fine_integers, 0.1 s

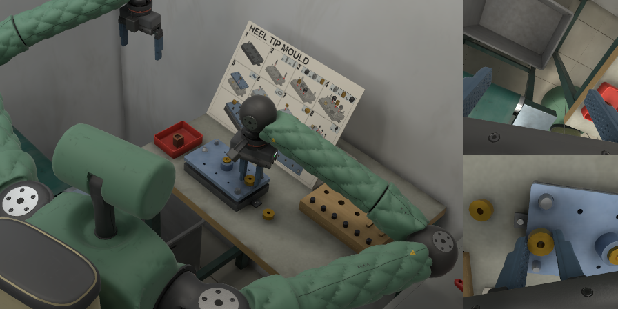R 550 -39 71, -1 1 -100, -12 99 1, 29. L 719 439 183, 1 0 -100, 0 -100 0, 110. Camera -594 -631 1283, 65 37 -66, 54 -84 6
54955,-3947,7125,1905,-31289,-159,2913,71906,43873,18308,31409,15,88,11000

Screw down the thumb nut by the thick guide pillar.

54923,-3912,7190,-3696,-31139,-157,2427,71934,43840,18297,31412,11,83,11000
